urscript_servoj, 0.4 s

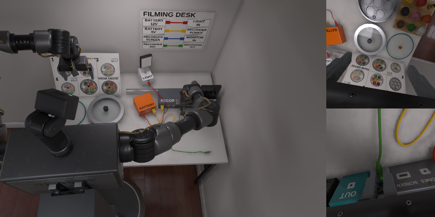R joints 58 62 -86 75 -51 -10 101, 500 -544 48, 20 -1 -98, 5 100 0, 10. L joints 131 2 -106 98 -69 39 -172, 454 11 475, 0 0 -100, 0 100 0, 110. Torso joints 942. Base. Camera -246 -240 1381, 49 -12 -87, -11 -99 8
servoj([1.0036, 1.0779, -1.5028, 1.3078, -0.8868, -0.1797, 1.7711]) # right
rq_move(231) # right
servoj([2.2855, 0.0277, -1.8546, 1.7080, -1.2035, 0.6727, -3.0050]) # left
rq_move(0) # left
set_torso([0.942])
set_base([0.000, 0.000, 0.0000])

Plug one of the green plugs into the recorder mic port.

servoj([1.0124, 1.0471, -1.5036, 1.2501, -0.8905, -0.1606, 1.7499]) # right
rq_move(255) # right
servoj([2.2836, 0.0200, -1.8621, 1.6907, -1.2043, 0.6781, -3.0172]) # left
set_base([0.000, 0.000, 0.0005])
